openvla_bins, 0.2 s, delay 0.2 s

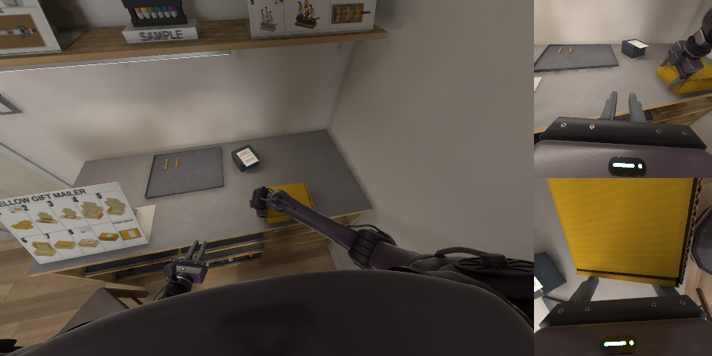R -32 126 836, -6 24 97, 14 96 -23, 90. L -243 242 645, 10 -53 84, 99 9 -6, 21. Base. Head -9 54. Camera 1606, 0 -58 -81

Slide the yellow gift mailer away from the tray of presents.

149 124 131 128 127 126 209 128 128 128 128 128 128 48 128 128 128 128 128
